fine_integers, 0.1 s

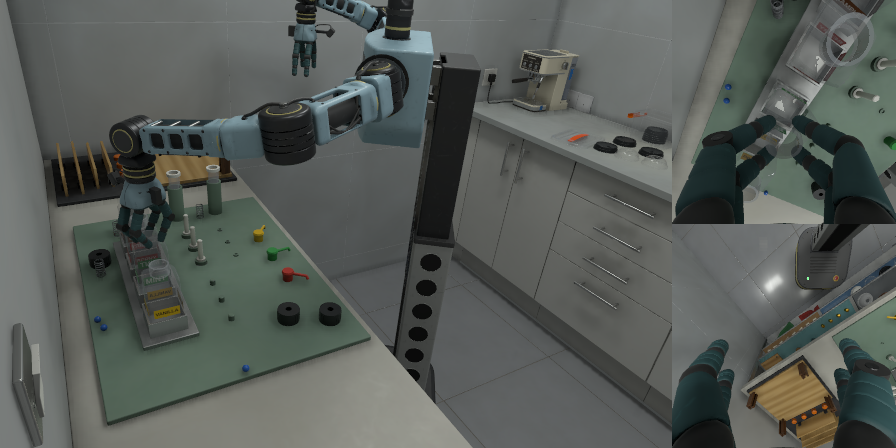R 339 -331 380, 0 0 -100, 0 100 0, 112, tips 19 -66 131, 19 66 131, -19 66 131, -19 -66 131. L 512 442 173, 0 0 -100, -39 -92 0, 16, tips 19 16 130, 19 -16 130, -19 -16 130, -19 16 130. Base. Camera 28 1307 736, 9 -87 -48, -99 -14 6
33915,-33128,37976,1,-31397,-9,11170,1858,-6584,13116,1857,6569,13122,-1857,6569,13122,-1857,-6569,13122,51248,44154,17269,30757,-6330,18,1553,1891,1578,12988,1857,-1596,13012,-1857,-1577,13013,-1857,1612,13000,0,0,0

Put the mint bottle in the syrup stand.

33897,-33127,37980,9,-31406,-11,11170,1858,-6583,13116,1857,6567,13123,-1857,6567,13123,-1857,-6567,13123,51291,44114,16597,30758,-6329,22,93,1856,941,12760,1857,-579,12596,-1857,-481,12602,-1857,547,12583,-23,5,2
